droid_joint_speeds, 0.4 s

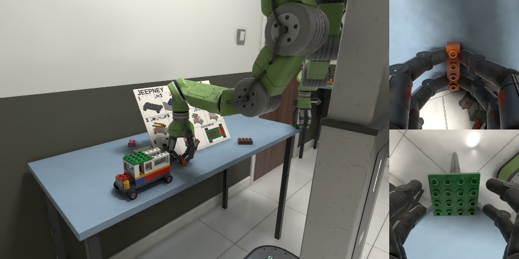R joints 63 -1 38 53 35 -108 -163, 277 -581 19, 0 0 -100, -70 71 0, 76, tips 19 -46 147, 18 46 146, -18 46 147, -18 -46 147. L joints -1 -31 48 76 37 -113 -76, 383 192 24, 0 0 -100, 40 92 0, 9, tips 18 11 146, 18 -14 146, -18 -13 146, -18 12 146. Torso joints 757. Base. Camera -265 746 413, 69 -66 -31, -69 -72 0

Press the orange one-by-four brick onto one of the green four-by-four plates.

[0.00, 0.01, -0.02, -0.01, -0.01, 0.03, -0.01, 0.40, 0.000, 0.000, 0.000, 0.000, 0.000, 0.000, 0.000, 0.000, 0.000, 0.000, 0.000, 0.000, 0.00, 0.00, 0.00, 0.00, 0.00, 0.00, 0.00, 1.00, 0.000, 0.000, 0.000, 0.000, 0.000, 0.000, 0.000, 0.000, 0.000, 0.000, 0.000, 0.000, 0.000, 0.000, 0.000, 0.000]
